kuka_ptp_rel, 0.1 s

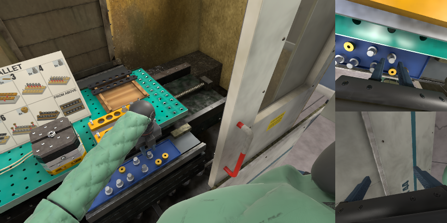R joints -28 53 -54 113 -69 -50 16, 240 -275 724, 81 8 -58, -57 -10 -81, 110. L joints 29 48 -57 113 49 -89 59, 592 236 905, 0 0 -100, 8 -100 0, 32. Torso joints 931. Base. Camera 135 370 1568, 64 -32 -70, -49 -87 -4

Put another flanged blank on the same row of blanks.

L: PTP_REL {A1 -0.13, A2 -0.14, A3 -0.09, A4 -0.35, A5 -0.21, A6 0.26, A7 -0.13}
